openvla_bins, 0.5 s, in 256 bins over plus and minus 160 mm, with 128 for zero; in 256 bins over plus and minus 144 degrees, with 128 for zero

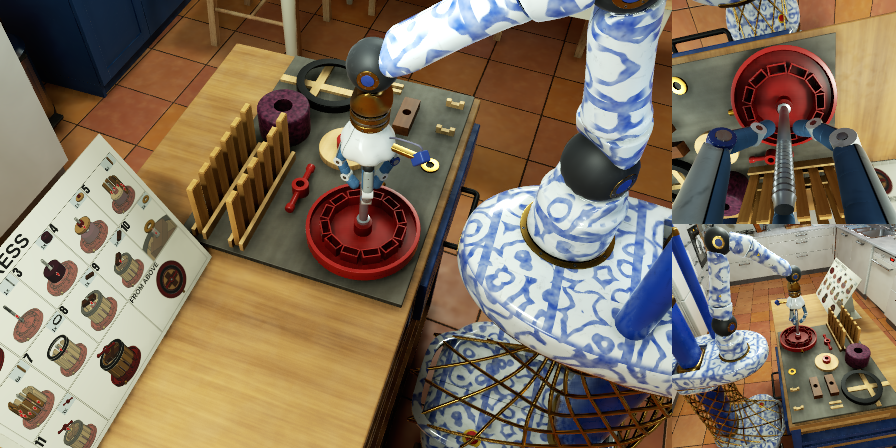R 50 -63 1043, 0 61 79, -87 39 -31, 25, tips 0 -20 147, 18 10 146, -18 10 147. Base. Camera 938, 0 -62 -79

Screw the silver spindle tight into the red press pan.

128 128 128 128 98 88 44 128 128 128 128 128 128 128 128 128 128 128 128
